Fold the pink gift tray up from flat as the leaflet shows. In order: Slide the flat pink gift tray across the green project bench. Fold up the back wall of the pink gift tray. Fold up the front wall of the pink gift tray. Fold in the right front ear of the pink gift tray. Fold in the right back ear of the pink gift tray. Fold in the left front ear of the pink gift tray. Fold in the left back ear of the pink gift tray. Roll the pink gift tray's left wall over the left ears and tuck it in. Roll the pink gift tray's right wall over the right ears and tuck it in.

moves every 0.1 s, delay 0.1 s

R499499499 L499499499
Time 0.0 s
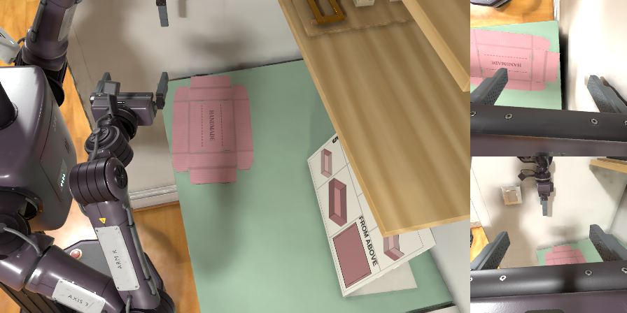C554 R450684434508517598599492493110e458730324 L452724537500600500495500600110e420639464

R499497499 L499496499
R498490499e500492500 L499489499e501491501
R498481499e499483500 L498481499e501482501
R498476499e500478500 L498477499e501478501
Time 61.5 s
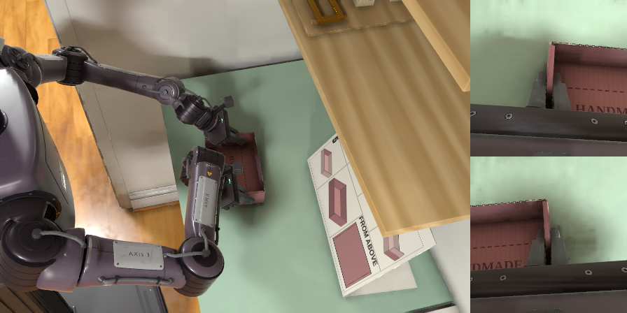C554 R512797427567574507511500401005e480727348 L507798479567574507512500401007e386741500

R501504498
R501507498 L500501498
R502511498
R502514498
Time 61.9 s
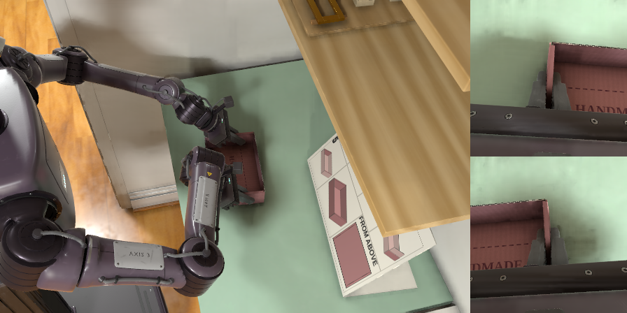C554 R512797427567573507511500401006e480726347 L507798479567574508512500401007e387741500

R502517498 L500501498
R502519498
R502519498500500499505
hold
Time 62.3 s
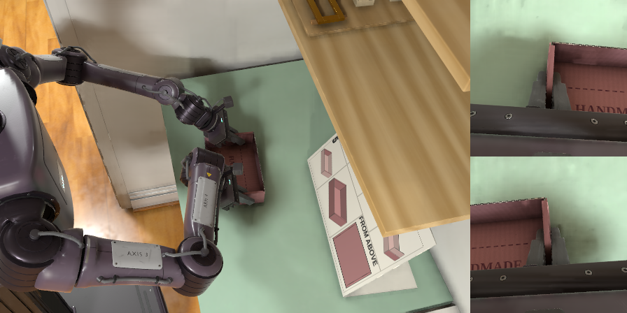C554 R512798428566575508511500401007e480726348 L506798479567574508512500401007e387741499

hold
R502515497500501496500
hold
hold
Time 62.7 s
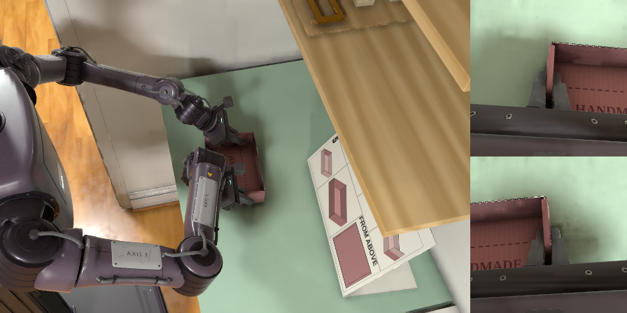C554 R512799428565575508511500401006e480726348 L506798479566574508512500401007e387741499

R503507498 L501500498
R503501498500501496523 L501499498500501498524
R503499498
L500498498501501498500
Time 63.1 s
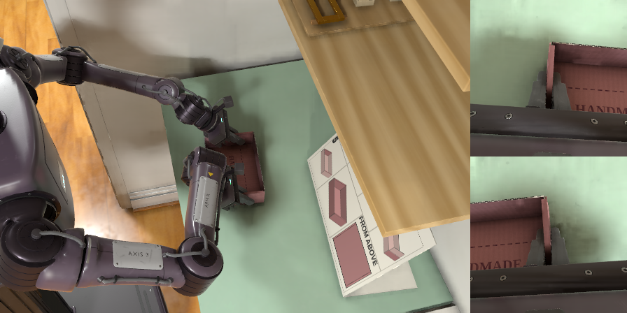C554 R512799428565576507511500401006e480727348 L507798479567574508512499401007e386741500

R501499498
R500498498 L498497497
R497489498 L496489498
R494477498 L494477498
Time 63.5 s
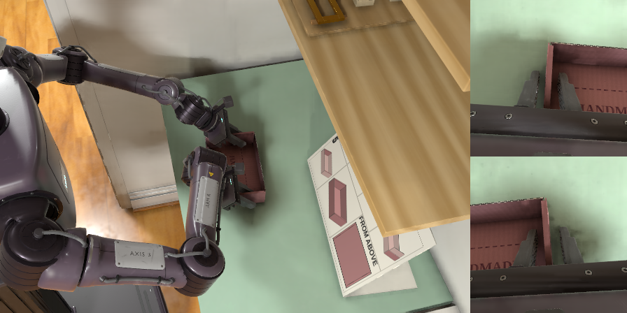C554 R513798427567574507510500401029e480727347 L506797479567574508511500401031e385741501

R491465498501497497500 L491466499500502499500
R488459498501494497540e503494498 L488461499500504499540e493491508
R487464496501492498540e514467502 L488466501500504498540
R488473493500492498540e520450502 L487474503500504498540
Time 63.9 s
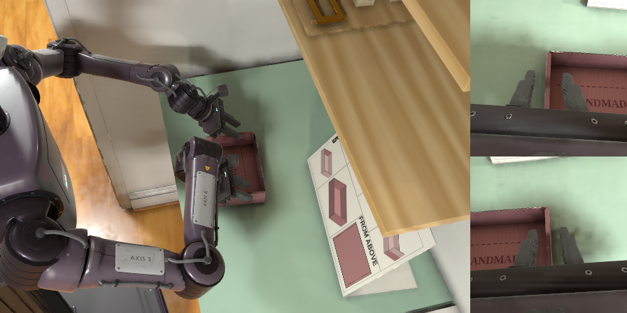C554 R508783427568572512517501401029e482722346 L502782479569572505508500400052e381737504

R489478490499493498540e516455498 L487477504500505498531
R484476490500491498540e511461493 L484474506500506498500
R478471487501488498526e508459486 L479469507500507498500
R478472486501486497500e506460479 L478470506500508497500
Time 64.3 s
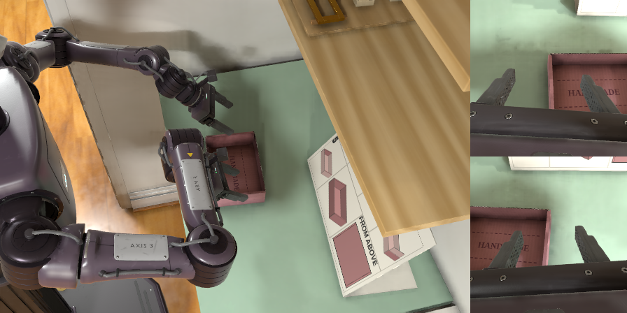C554 R502772423568570522531500405085e488703343 L496771482571570499500500400090e373729510

R483479489501486497500e503468474 L482478504500508497500
R490488493500490498500e501481480 L490487502500506498500
R496495497e500493492 L497496501500503499500
R499499499500499500500e501499497
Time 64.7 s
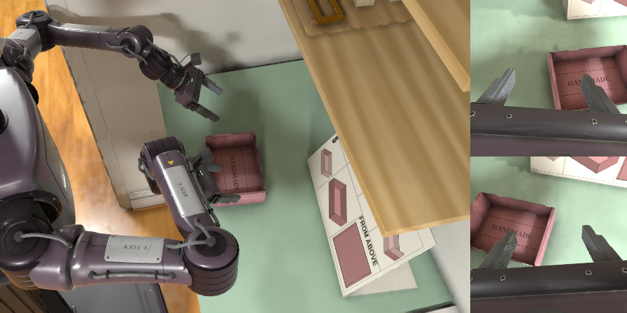C554 R496764419566567534546500411089e489694335 L489763483574567492490500401090e367722513

Re500499499
hold
hold
hold
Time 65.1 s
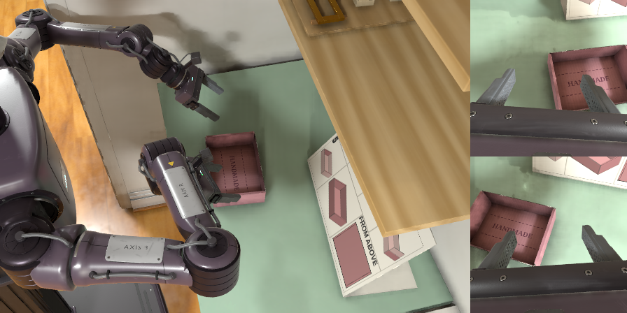C554 R496764420566567535547500412089e489694335 L490763484574567492489500401090e367722513

L499499498
R498499498 L499499498
L499499498
R498499498
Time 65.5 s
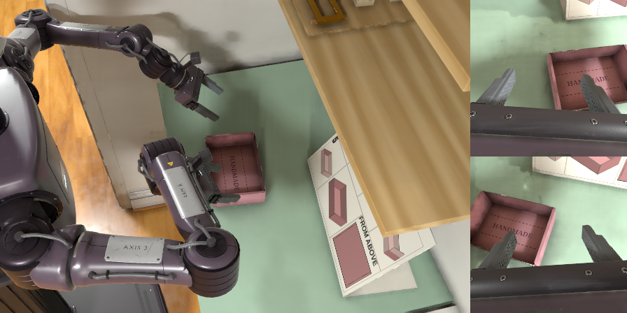C554 R496764419566567535547500412089e489694335 L489763483574567492489500401090e367722513

hold
hold
hold
hold
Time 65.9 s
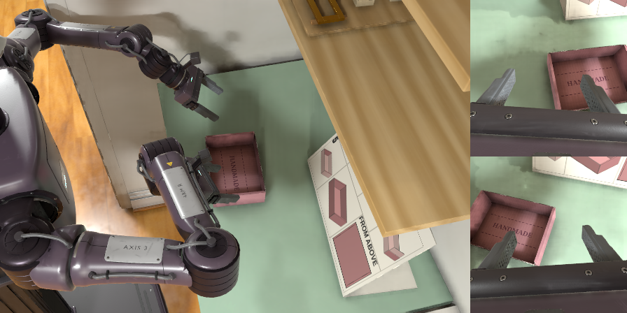C554 R496764419566567535547500412089e489694335 L489763483574567492489500401090e366722513

hold
hold
hold
hold
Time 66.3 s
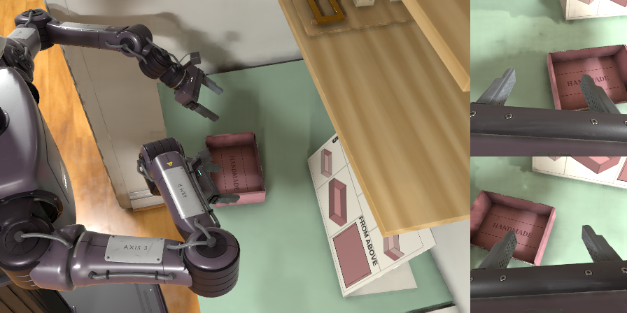C554 R496764419566567535547500412089e489694335 L489763483574567492489500401090e366722513

done
